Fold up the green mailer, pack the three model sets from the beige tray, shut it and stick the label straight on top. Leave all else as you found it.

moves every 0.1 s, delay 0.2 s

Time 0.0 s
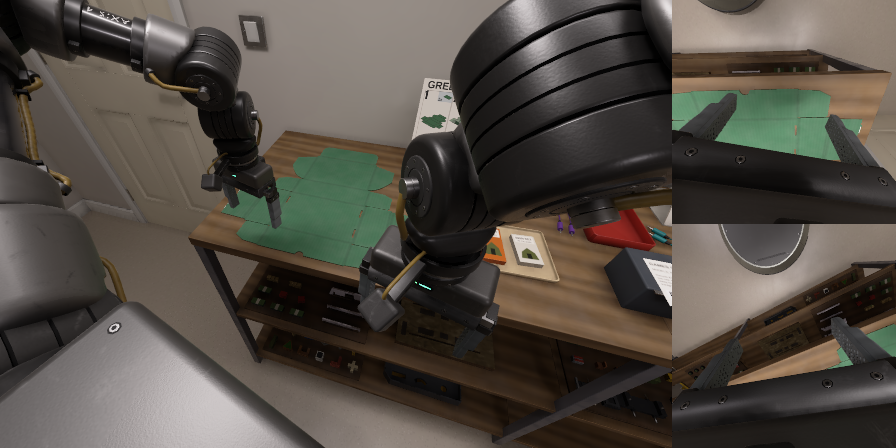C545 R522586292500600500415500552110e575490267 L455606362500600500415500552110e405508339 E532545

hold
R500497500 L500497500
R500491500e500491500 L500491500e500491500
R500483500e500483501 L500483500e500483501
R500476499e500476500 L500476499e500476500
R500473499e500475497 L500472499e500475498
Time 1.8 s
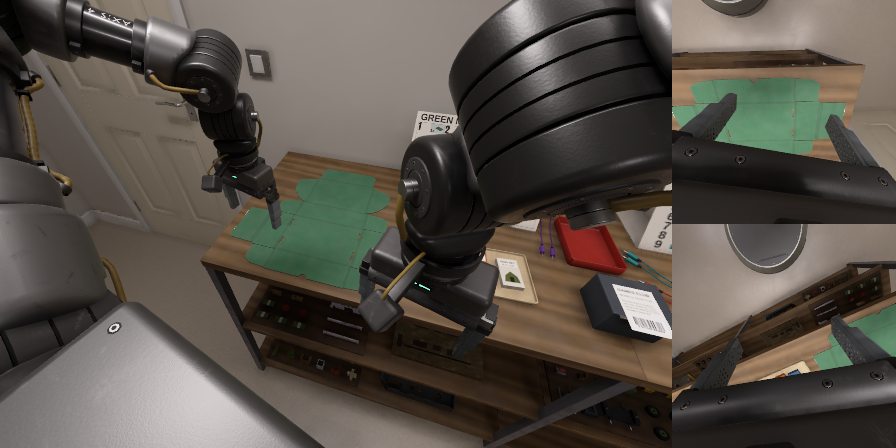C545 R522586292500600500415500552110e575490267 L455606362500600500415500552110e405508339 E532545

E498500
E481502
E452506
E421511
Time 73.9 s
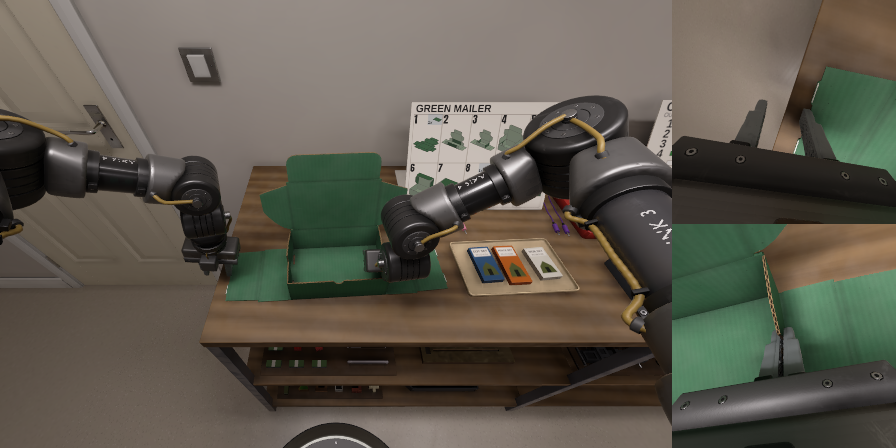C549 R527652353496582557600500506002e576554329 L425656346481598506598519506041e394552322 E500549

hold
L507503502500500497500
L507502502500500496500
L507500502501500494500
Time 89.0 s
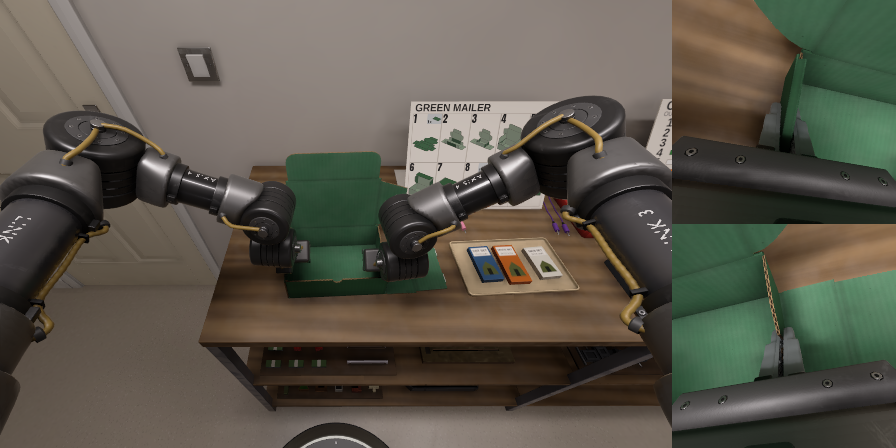C549 R526651353497582557600500505002e575554329 L470651355498586551600499504010e420558329 E500549

L498517501
hold
hold
hold
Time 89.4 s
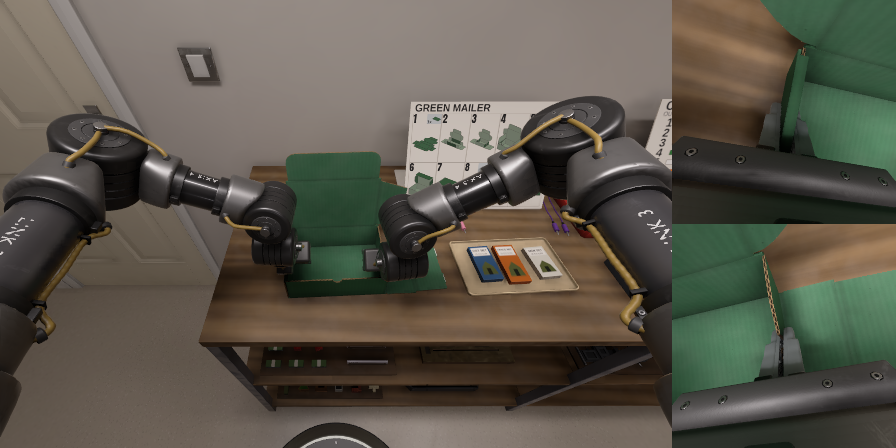C549 R526652353497582557600500505002e575554330 L470653355498588548600500505010e420559329 E500549

hold
R501504501502499500540 L498511502504501500500
R501502500502499500540 L498508502
R501490491502499500540e494490502 L498506501
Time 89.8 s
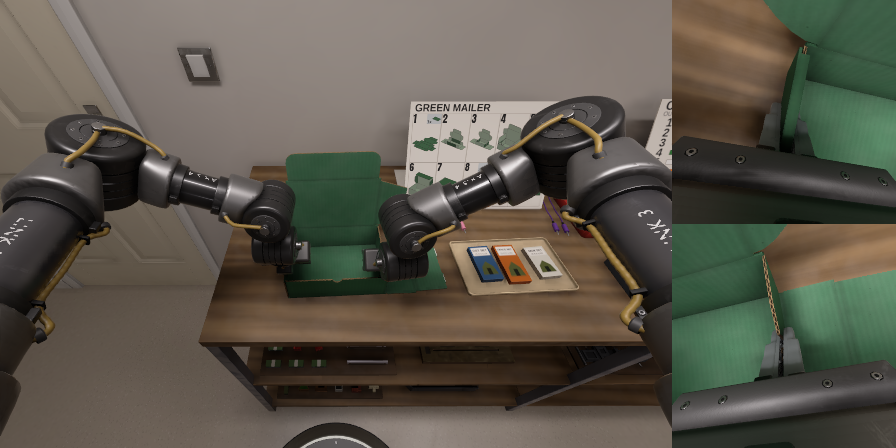C549 R526651353497582557600500505002e575554330 L470653355498588547600500505009e419559329 E500549

R502476482502500500535 L498504501505500500500
R502466478501500500500 L498502500
R505466480498500498500 L498500500
R514476492490501495500
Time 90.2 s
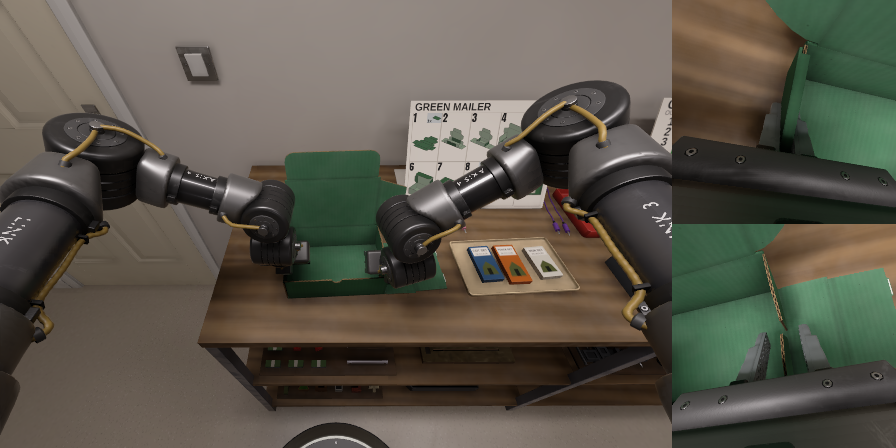C549 R527645347497581558600500505043e572550329 L469653354498588547600500505009e419559328 E500549

R523487506482502493500 L498501501
R527493515477503492500 L492502501
R528495517477503492500 L485502501
R530497516477503492500 L479503500
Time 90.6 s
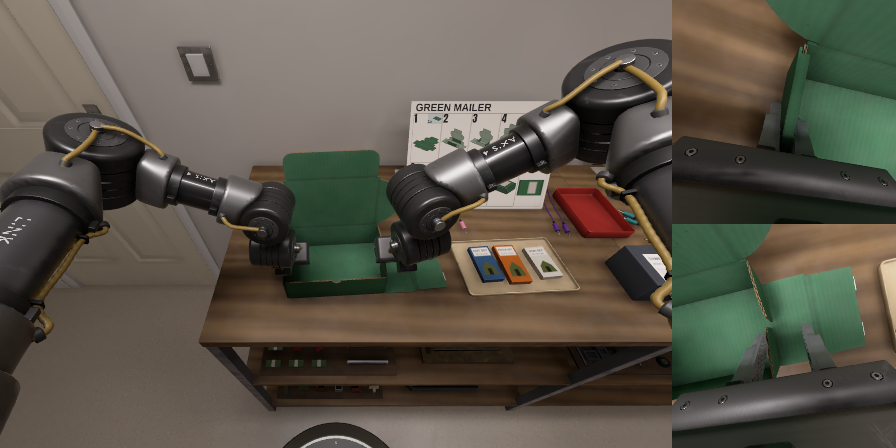C549 R534637346504590543600494504043e578539328 L469652354498587549600499505009e419559329 E500549

R532501515478502492500e506496498 L477503500e481498496
R536512511484501494500e508505499 L479503500e483498495
R541524508491501497500e517513498 L481503500e482501495
R543532504496501499500 L488505501
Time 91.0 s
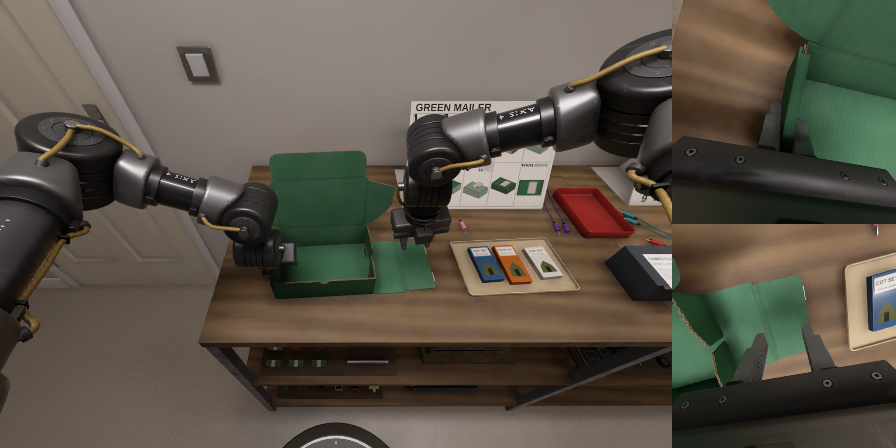C549 R547636352515598513599484504043e584535326 L462652353498587549600499505009e413558327 E500549

R537531502e527524495 L494507501
R522520501e519517496 L497509501
R508508501e508507498 L497510501
Re500501500 L497510501
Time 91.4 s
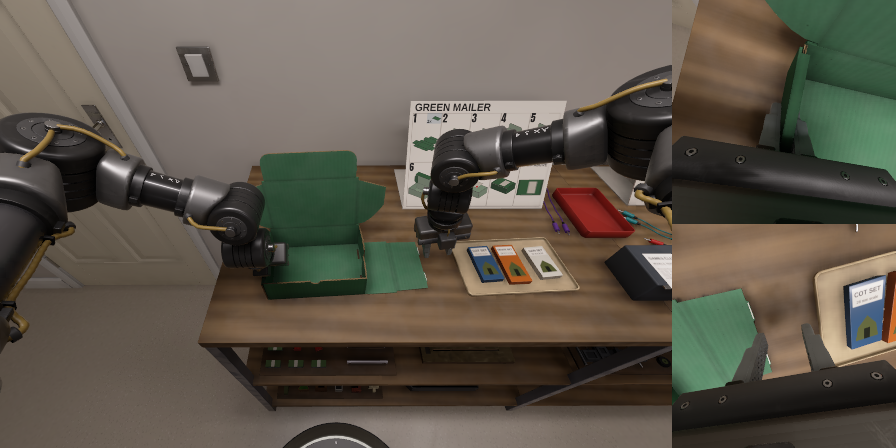C549 R563648353517598507598483504043e592543325 L457653353498588548600499506009e407558326 E500549

hold
hold
hold
hold
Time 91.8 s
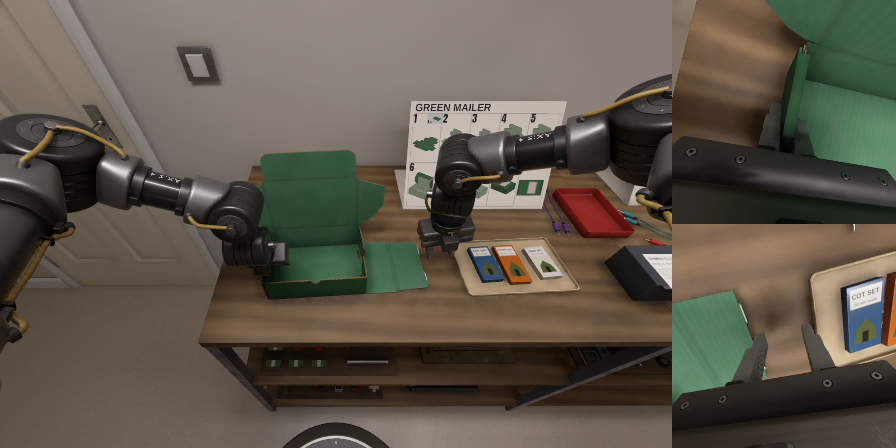C549 R564649354517598508598483504043e594545324 L458653353498588547600499506009e407558326 E500549

hold
R498500500
R497499500
hold
hold
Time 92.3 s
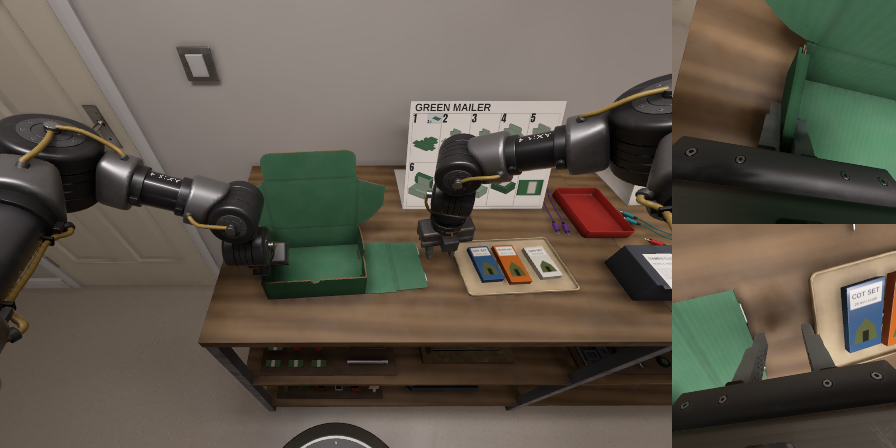C549 R563649354517598508598483504043e594545324 L458653353498588547600499506009e407558326 E500549

R499502500
R500509501
R500517502
R499519502e500519501
R496515501e501520501
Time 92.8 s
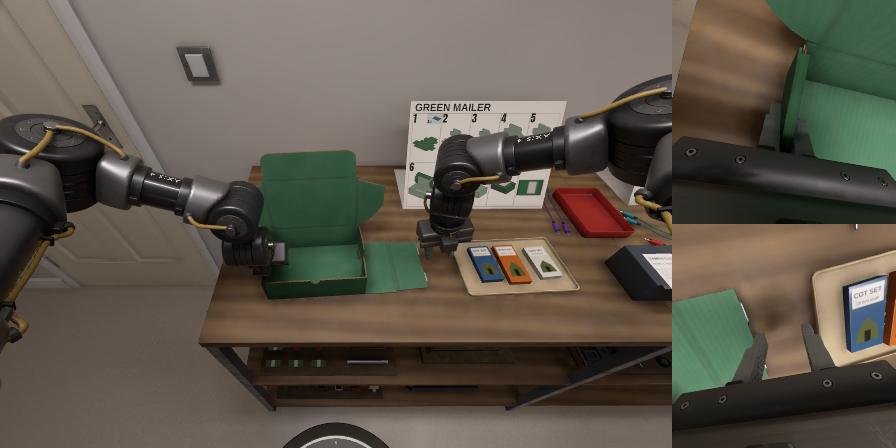C549 R563650354517598508598483504043e594546325 L458653353498588547600499506009e407558326 E500549

R494509500e499514500
R492503500
R491502500 L498509501
R490502500
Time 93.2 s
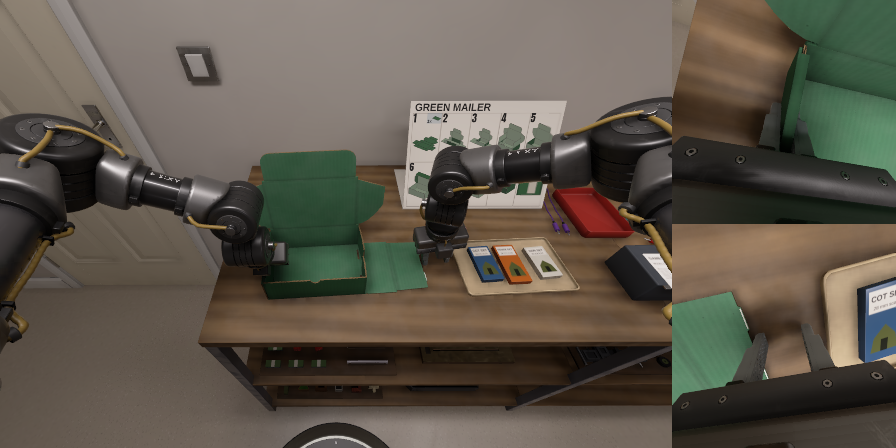C549 R562656354517598508598483504042e593552325 L457653353498588547600499506009e407558326 E500549

R490502500
R491502500
R491502500500499501500
R491501500500499503500
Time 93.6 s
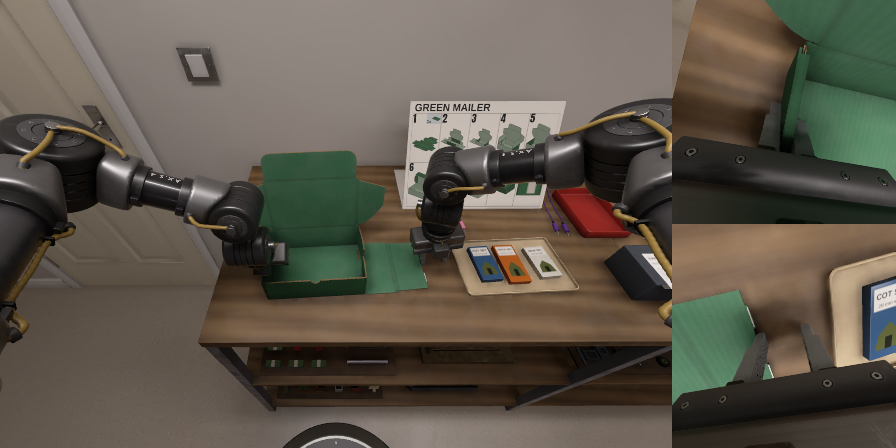C549 R561656354518598508598482504042e592553326 L458653354498588547600499506009e407558326 E500549

R492500500499500506500
R492498500499500508500 L498509501
R492496500499500512500
R492495500499500517500
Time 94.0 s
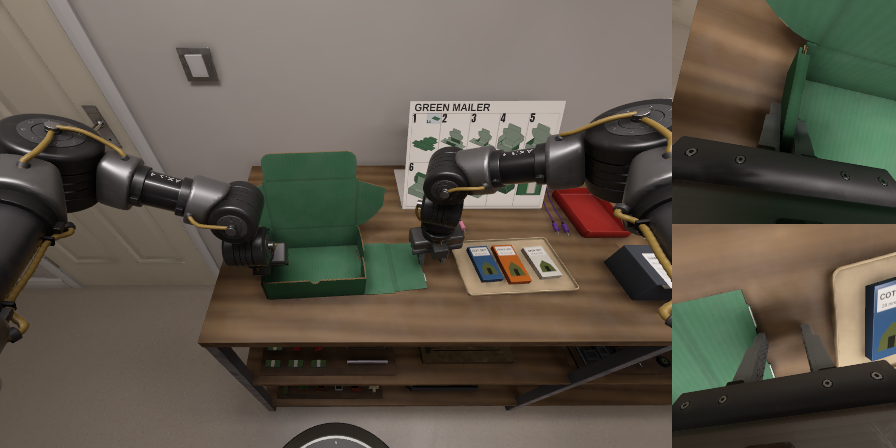C549 R560656354515599508599484504042e593553325 L457653353498588547600500506009e407558326 E500549

R490493500499499520500
R489491501499499521500
R487489501499500519500
R485489501499500517500
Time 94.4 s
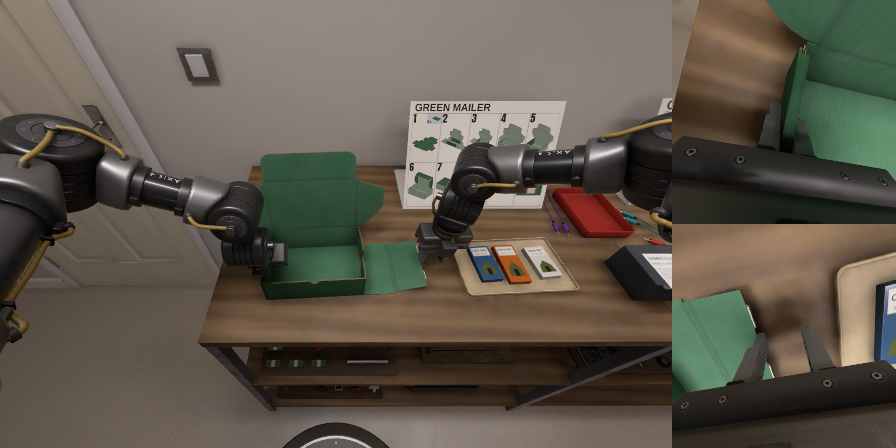C549 R559654354496600507600504504042e605553320 L457653353497588547600500505009e407558326 E500549

R483491500499500517500
R482493500499500517500
R482496500499500517500
R483497500500499516500
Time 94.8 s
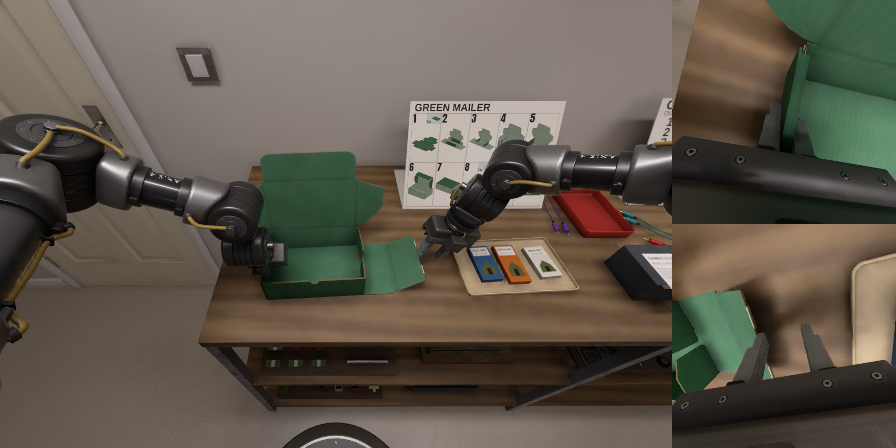C549 R556649354473596506596527504042e616555314 L457653353497588547600500506009e407558326 E500549

R483497500500500515500
R484498501499500513500
R490499501499500508500
L500509502
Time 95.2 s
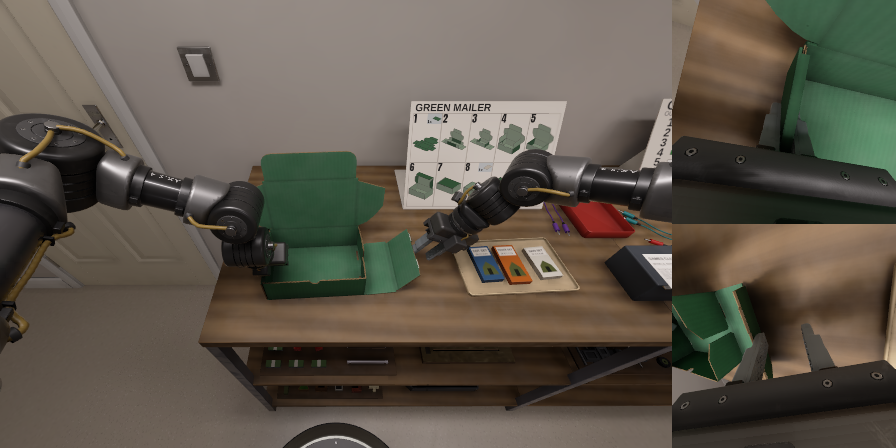C549 R549647353452588505588548505043e622560309 L457653353498588547600500505009e407558326 E500549

hold
hold
hold
R491500501501501499500
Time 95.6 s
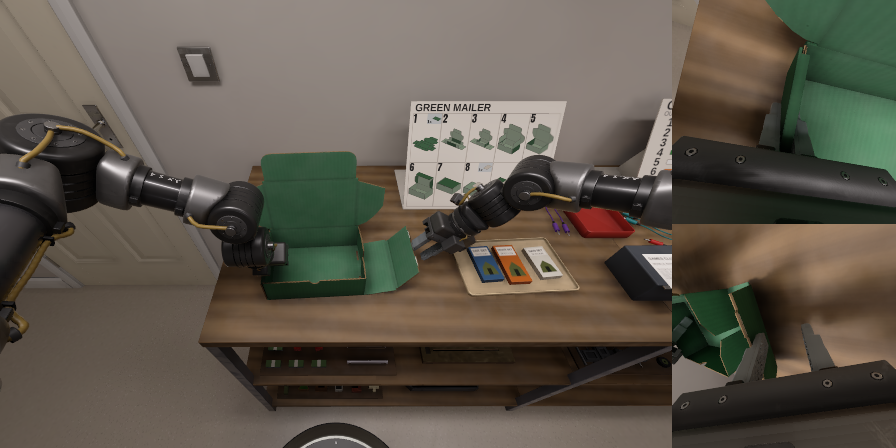C549 R547647353446584504584554504043e623561308 L457653353498588547600500505009e407558326 E500549

R484499500502502497500e492496507
R483504501502501492500
R488510501502501487500
R492514502504501483500
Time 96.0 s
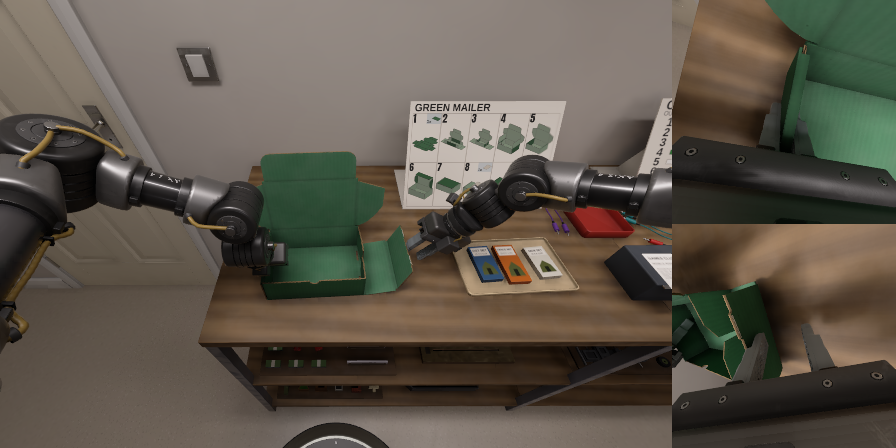C549 R544646353448585507586552504043e622561309 L457653353498588547600500505009e407558326 E500549

R496515503505502481500
R498515503504501484500 L500509502
R498512503503501490500
R498502503504501497500
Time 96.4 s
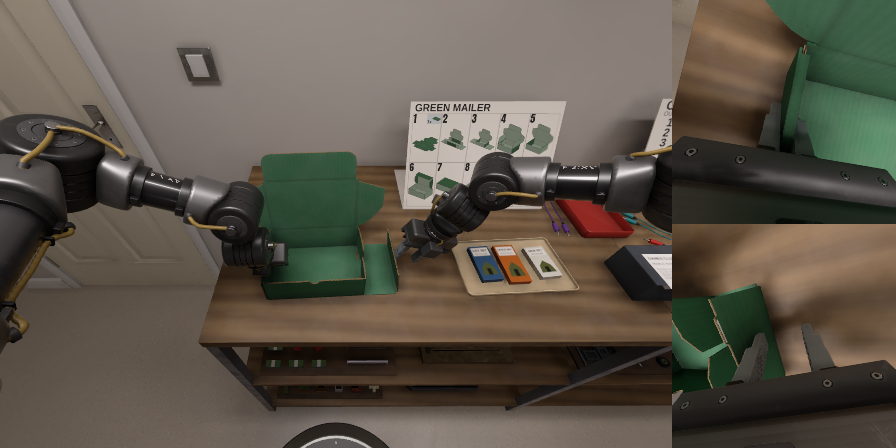C549 R541651353469594513595531504043e612559316 L457653353498588547600500505009e407558326 E500549

R497492503506502503500
R493485503507503509500
R488482503508503514500
R482482503508504517500
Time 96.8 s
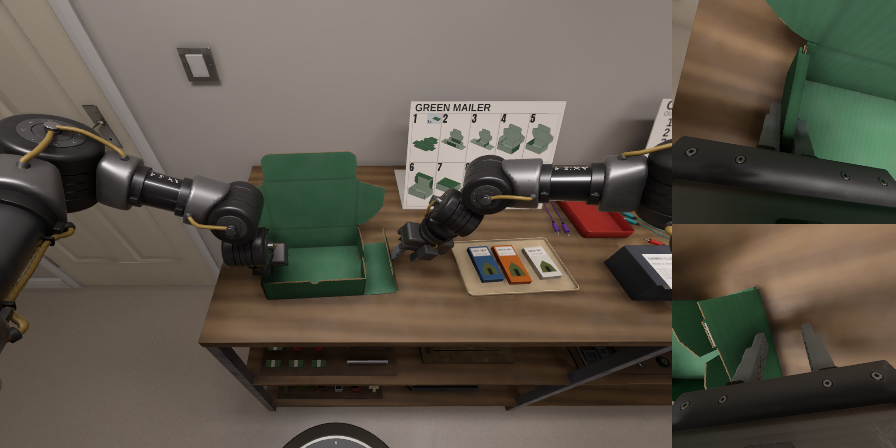C549 R540650354470593520595529504043e610559317 L457653353498588547600500505009e407558326 E500549

R481485502507504518500e522512483
R486491502505503512500
R494497501502501505500
hold
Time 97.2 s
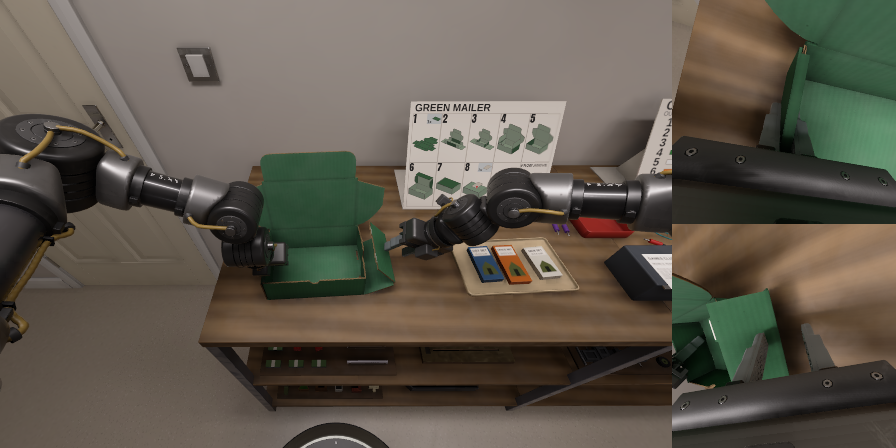C549 R534643354452582531587550504043e620562311 L457653353498588547600500506009e407558326 E500549

hold
hold
hold
R489498502503502506500
R479494502505504511500
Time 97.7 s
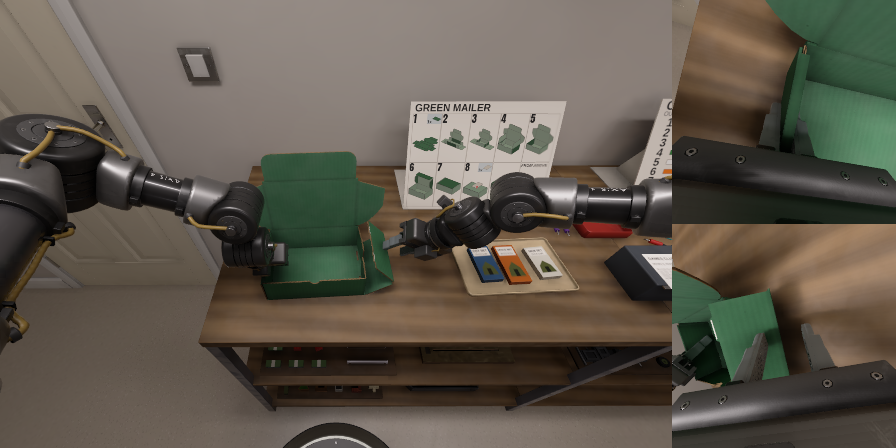C549 R533643354450580532586552504043e621563310 L457653353498588547600500505009e407558326 E500549

R474493502506504512500
R472494502505504511500
R469496501505504508500
R468498501504504504500
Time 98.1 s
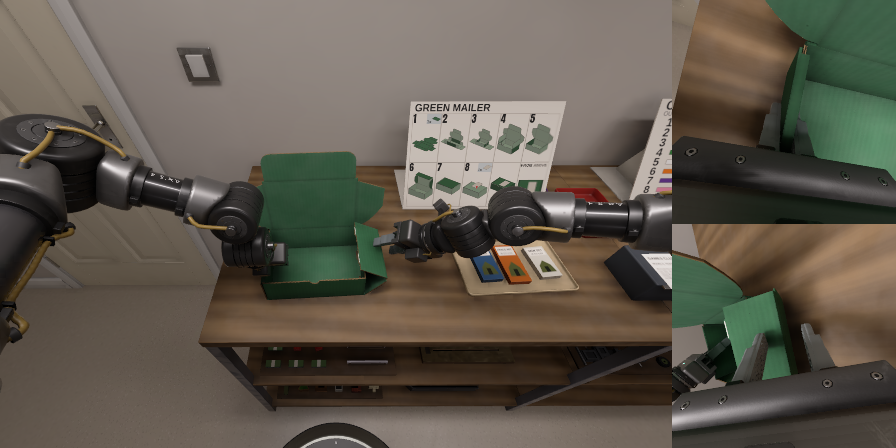C549 R525640354441571540578562504043e622568308 L457653353497588547600500506009e407558326 E500549

R471499503503503502500
R475500504502502500500e480504513
R483501504501501496500e480494515
R488501504500500491500
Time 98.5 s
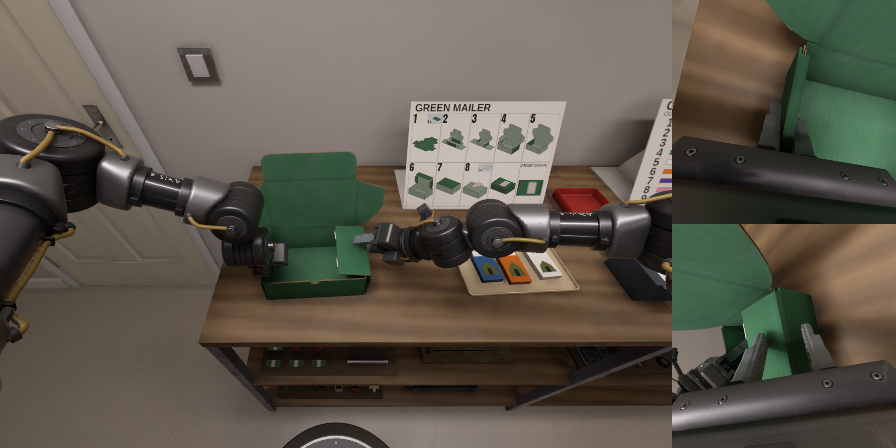C549 R514639354439565546574567504043e617574311 L457653353498588547600500506009e407558326 E500549

R491502504500499485500
R491504503501499480500 L500509502504501500500
R492505503501500477500
R494507502501500476500
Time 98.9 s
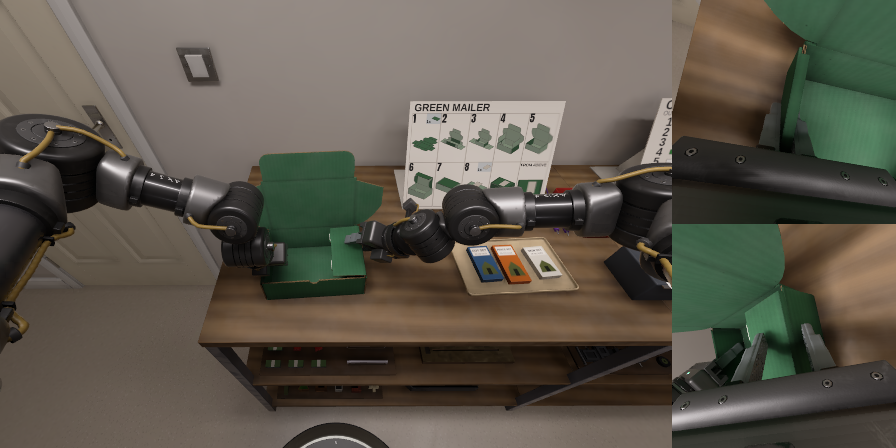C549 R510639355451573547584554504044e607569318 L457653353497588547600500506010e407558326 E500549

R497510502501500478500
R500514502501499480500
R503518502501500482500
R506518502501500483500
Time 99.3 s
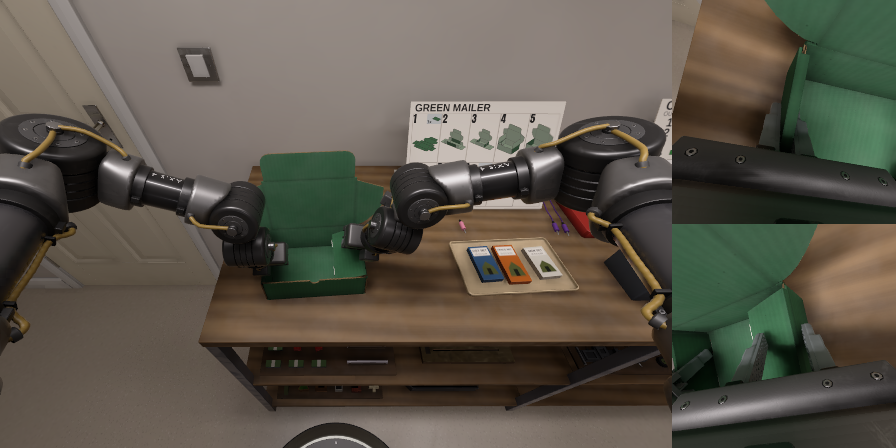C549 R510641356477584549597524505044e586559327 L457653354497588547600500507009e408558327 E500549

R505511502500500489500
L501509502
hold
R502502502
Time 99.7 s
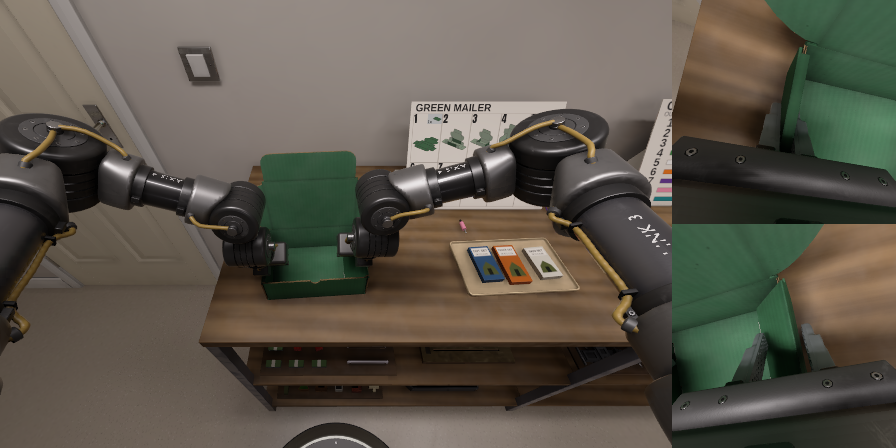C549 R511646356493586550600506505043e571558330 L457653353497588547600500507009e408558326 E500549

hold
R503505502500500498466
R505511502500500495500e490501501
R505515502500499495500
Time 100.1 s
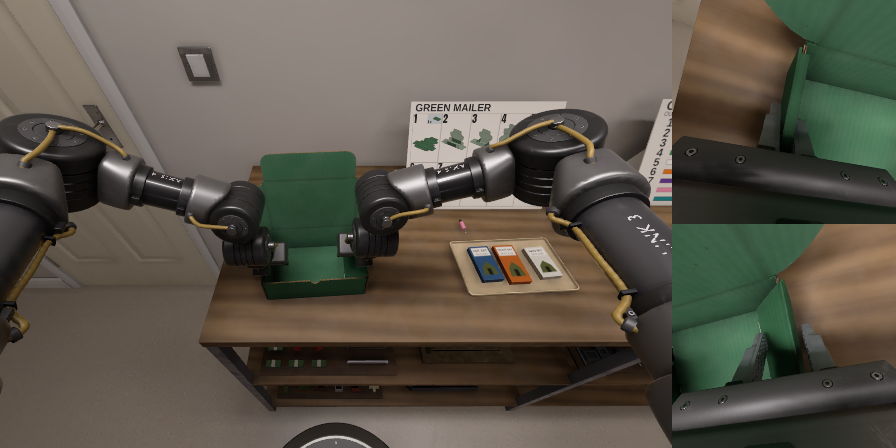C549 R511646356493586550600505505043e571558330 L457653353497589546600500506009e408558326 E500549

R503515502
R503514502
R501513502
R498513502
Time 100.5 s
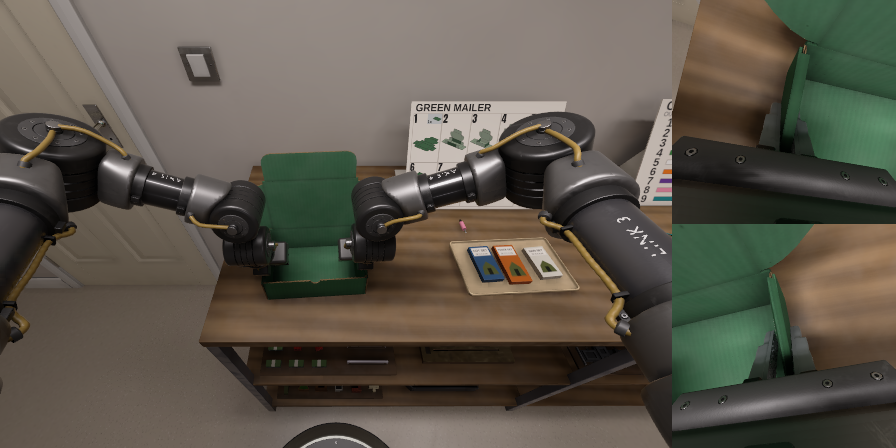C549 R514650356497586550600500506012e568559330 L457653354497589546600500506009e408558327 E500549

R497514502
R497515502
R497516502
R497517503
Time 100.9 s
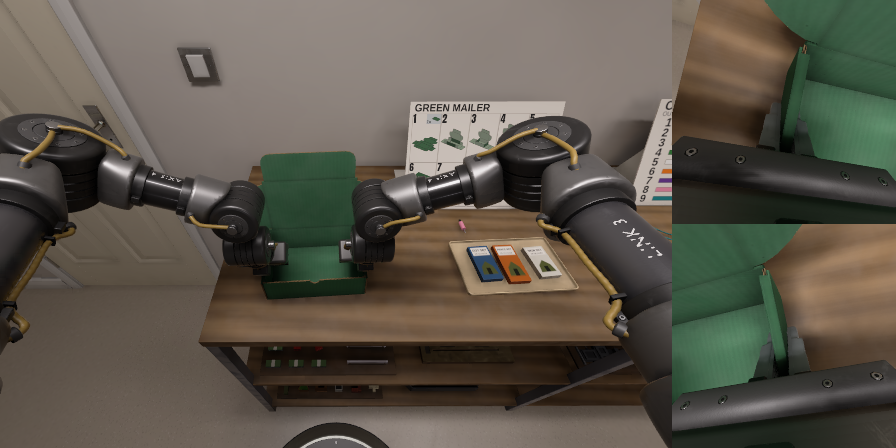C549 R513652356497587549600500506010e568560330 L457653354497589546600500506009e407558327 E500549

R497515503502499500497
R497515503503499500507
hold
hold
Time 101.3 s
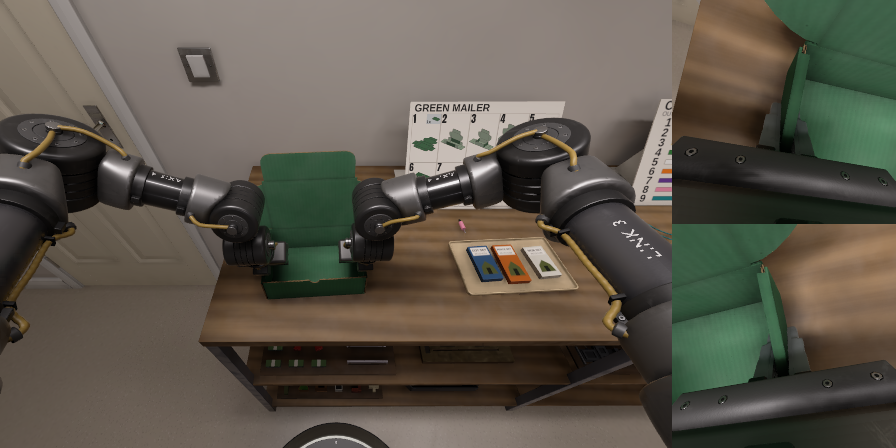C549 R513653356498588547600500506010e568561330 L457653354497589546600500506009e407558327 E500549

hold
hold
hold
R498508503504500501500 L500505502505501500500
R500503504 L501503501505500500500
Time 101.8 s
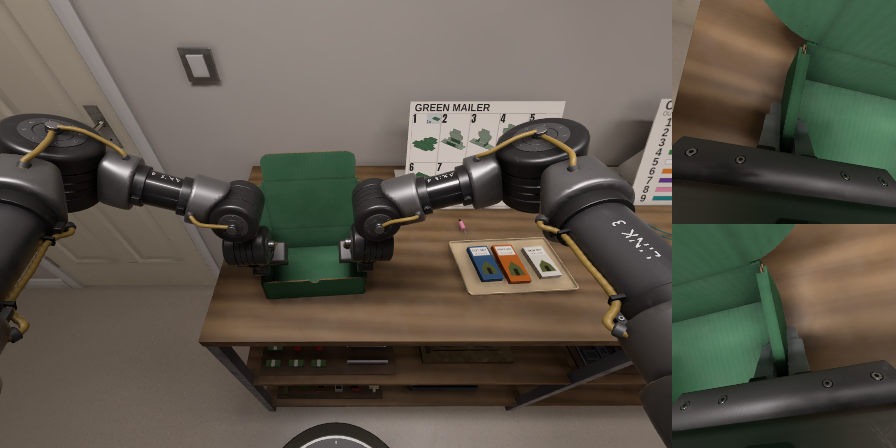C549 R513653356498588547600499506010e568561330 L457653354497589546600500506009e407558327 E500549

R507502507504497501500 L508502500505497500500
R514502512504495500500 L516502499505495500500
R522503514503494500500 L524503499504494500500
R523503514502494500500 L526504499504494500500
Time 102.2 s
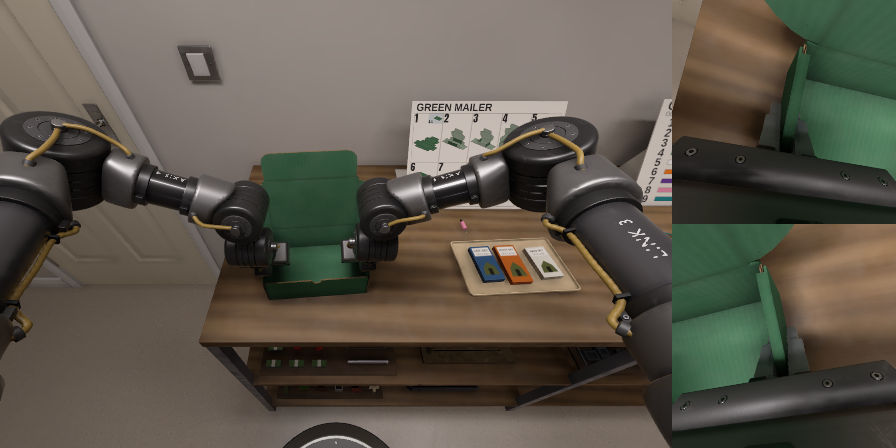C549 R516652356496588548600500508010e571560329 L459653353496588547600500509009e410557327 E500549

R523504515502494500500 L526504499504493500500
R520504514502494500500 L523504499503494500500e538501504
R513504510 L515504500e528499501
L507504501504499500500
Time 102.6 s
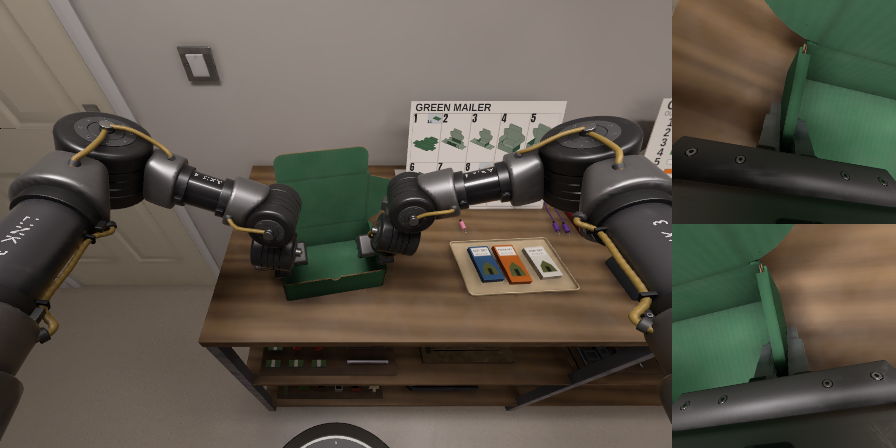C549 R523652361491588548598500518010e582559328 L468653352491588547598500519009e422559329 E500549

R501503504502500500500
hold
hold
R500504504 L501504501
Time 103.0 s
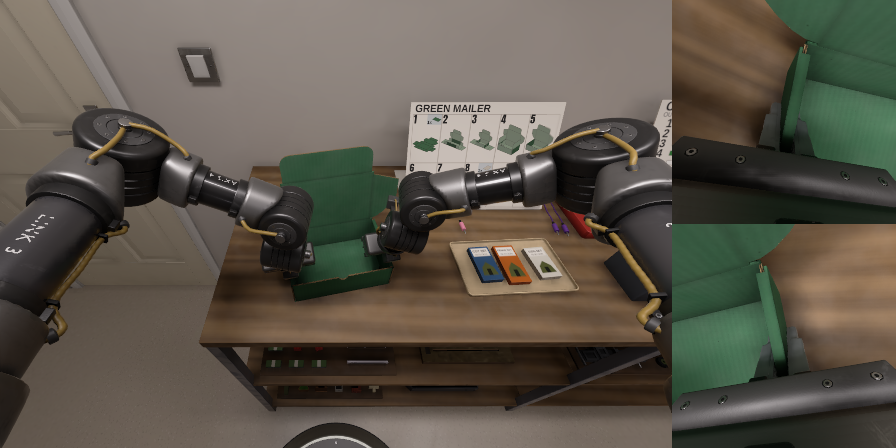C549 R526653362490587547598500521010e586559327 L470653352490588547598500521009e428558330 E500549

R500502504502500501534 L501503501503500501534
R500500504 L501500501
R500497503 L501498501
R500495501 L501496502e507493501
